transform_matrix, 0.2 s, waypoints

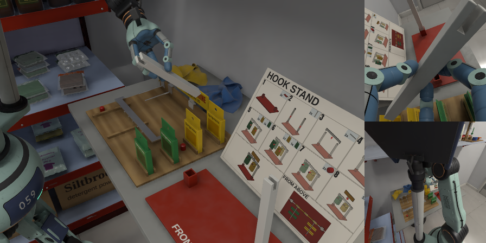R 395 211 316, 59 -62 -52, -75 -18 -64, 25, tips 0 -18 147, 17 12 147, -18 13 148. Base. Camera 641 -471 672, -23 78 -58, 97 25 -4
matrix: -0.304 -0.748 0.590 0.395 -0.767 -0.175 -0.617 0.211 0.565 -0.640 -0.521 0.316; gripper: 0.025; thumb: 0.000 -0.018 0.147; index: 0.017 0.012 0.147; middle: -0.018 0.013 0.148
base: 0.000 0.000 0.000

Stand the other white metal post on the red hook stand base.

matrix: -0.215 -0.750 0.626 0.406 -0.714 -0.316 -0.625 0.201 0.666 -0.581 -0.468 0.319; gripper: 0.010; thumb: 0.000 0.000 0.138; index: 0.012 0.000 0.143; middle: -0.013 0.000 0.143
